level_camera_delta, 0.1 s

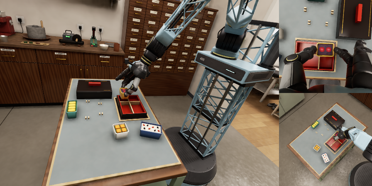R -18 387 711, -45 88 -12, -30 -2 95, 53, tips 0 -40 176, 30 103 173, 0 37 178, -30 95 176. Camera 497, 8 49 87, 99 -16 0

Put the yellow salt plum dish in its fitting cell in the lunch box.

R499508508500503500486t500510498i500505496m500485497r500500500
